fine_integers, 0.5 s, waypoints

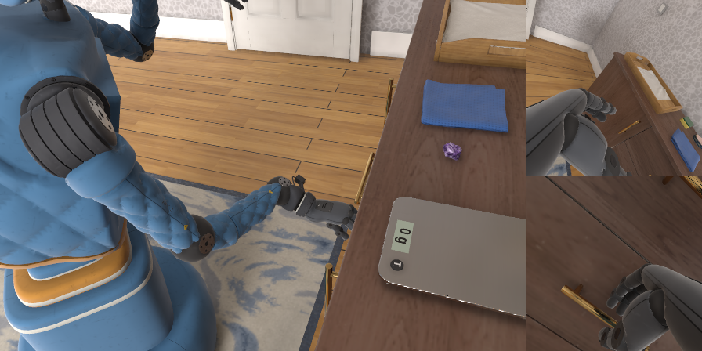R 661 -234 97, 34 -34 -88, 62 -62 48, 29, tips 17 24 123, 26 70 124, 6 70 125, -15 70 121. L 552 190 606, 33 -88 -35, -84 -44 31, 96, tips 17 13 122, 29 -106 123, 6 -107 125, -18 -107 121. Camera 238 -830 950, 24 71 -66, 91 -40 -9
66129,-23352,9737,24630,10178,2602,2879,1721,2442,12349,2561,6984,12440,560,6957,12475,-1460,6959,12106,55233,19017,60641,18855,-8814,10256,9600,1685,1262,12196,2906,-10595,12350,560,-10687,12460,-1800,-10704,12098

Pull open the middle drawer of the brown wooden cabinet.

67759,-24673,7029,24610,10078,2543,1449,1729,3156,12348,2531,6265,12441,560,6108,12481,-1422,6034,12108,55221,18977,60606,18838,-8833,10285,9600,1683,1261,12197,2905,-10594,12350,560,-10685,12460,-1799,-10704,12098
